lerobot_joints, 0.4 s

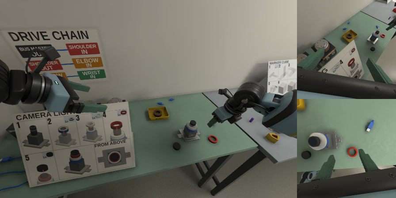R joints 87 63 -66 108 -106 85 24, 506 -346 135, 25 4 -97, 30 -95 4, 62. L joints 89 57 -42 133 77 -76 -161, 456 167 336, 59 -51 -63, -73 -67 -14, 110. Torso joints 465. Base. Camera 162 -3 547, 80 -3 -60, -4 -100 0
{"right_j1.pos": 87.2, "right_j2.pos": 63.2, "right_j3.pos": -65.5, "right_j4.pos": 107.9, "right_j5.pos": -105.5, "right_j6.pos": 85.3, "right_j7.pos": 23.9, "right_grip.pos": 56, "left_j1.pos": 88.8, "left_j2.pos": 56.7, "left_j3.pos": -41.7, "left_j4.pos": 132.6, "left_j5.pos": 77.0, "left_j6.pos": -75.8, "left_j7.pos": -160.6, "left_grip.pos": 100, "t1.pos": 464.7, "forward.pos": 0.0, "left.pos": 0.0, "turn_left.pos": 0.0}

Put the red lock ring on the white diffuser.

{"right_j1.pos": 85.3, "right_j2.pos": 59.4, "right_j3.pos": -71.3, "right_j4.pos": 97.0, "right_j5.pos": -102.8, "right_j6.pos": 87.5, "right_j7.pos": 7.0, "right_grip.pos": 56, "left_j1.pos": 88.7, "left_j2.pos": 56.7, "left_j3.pos": -41.8, "left_j4.pos": 132.5, "left_j5.pos": 77.0, "left_j6.pos": -75.8, "left_j7.pos": -160.6, "left_grip.pos": 100, "t1.pos": 464.9, "forward.pos": 0.0, "left.pos": 0.0, "turn_left.pos": 0.0}
